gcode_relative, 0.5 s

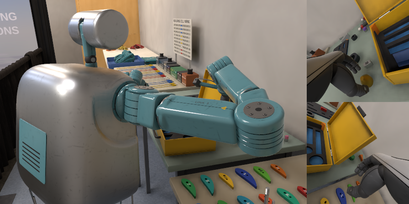R 429 -333 982, 0 0 -100, 100 0 0, 44, tips 15 17 125, 21 76 126, 4 76 125. L 578 160 849, 0 0 -100, -97 24 0, 47, tips 15 -16 124, 21 -78 125, 5 -78 125. Base. Camera -363 -716 1347, 69 65 -33, 68 -74 -5

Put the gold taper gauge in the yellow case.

T1 G91 G1 X0.0 Y0.0 Z0.0 A0.0 B0.0 C0.0 S43.4
T2 G91 G1 X1.2 Y0.5 Z-24.8 A-0.5 B-0.2 C0.0 S31.7
T2 M100 (thumb) 0.1 -4.8 0.0
T2 M100 (index) 0.0 7.5 0.0
T2 M100 (middle) 0.0 6.9 0.0
